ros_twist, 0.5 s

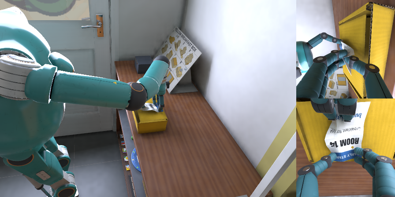R 557 -116 847, 5 -2 -100, 22 97 0, 40, tips 0 -30 145, 12 27 146, -12 27 146. L 471 -100 860, 86 -28 -43, -38 21 -90, 0, tips 0 4 144, 12 -4 146, -12 -4 146. Base. Camera 88 -826 1533, 40 69 -61, 89 -44 8

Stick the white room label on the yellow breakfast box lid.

right_twist: {linear: {x: -0.004, y: -0.004, z: 0.001}, angular: {x: 0.00, y: 0.00, z: 0.00}}
right_gripper: {position: 0.051}
right_thumb: {thumb_x: 0.000, thumb_y: -0.004, thumb_z: 0.001}
right_index: {index_x: 0.000, index_y: 0.007, index_z: 0.002}
right_middle: {middle_x: 0.000, middle_y: 0.004, middle_z: 0.000}
left_twist: {linear: {x: 0.004, y: 0.001, z: 0.001}, angular: {x: -0.15, y: 0.04, z: 0.00}}
left_gripper: {position: 0.004}
left_thumb: {thumb_x: 0.000, thumb_y: 0.026, thumb_z: 0.006}
left_index: {index_x: 0.000, index_y: -0.028, index_z: 0.006}
left_middle: {middle_x: 0.000, middle_y: -0.025, middle_z: 0.005}
cmd_vel: {linear: {x: 0.000, y: 0.000}, angular: {z: 0.000}}
